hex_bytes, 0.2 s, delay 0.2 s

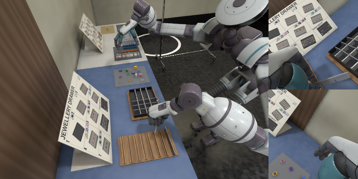R -72 509 1015, 0 100 0, -96 0 -28, 119, tips 21 -13 152, 30 130 154, 6 130 155. L 80 665 461, -2 100 1, 100 2 -3, 0, tips 21 -50 153, 25 -67 154, 9 -54 83. Base. Camera 742, -4 68 73, 100 5 0

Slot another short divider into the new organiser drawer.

8008008008008008000008008008008008008008008008009607268058158149D0FF68008008008008008008007F27EF800800800
